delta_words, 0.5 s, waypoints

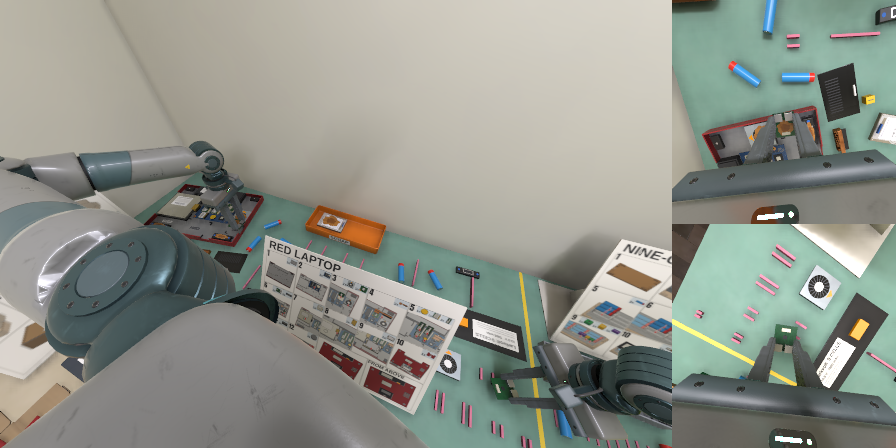R 396 618 54, -13 99 7, 0 -7 100, 32. L -350 594 532, 0 100 0, -30 0 -95, 32. Base. Head 40 49. Camera 658, 0 75 66, 100 0 0

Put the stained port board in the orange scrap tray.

R right 1 tipaway 0 close 31 L right 159 up 10 near 20 cw 33 close 32 B500500500
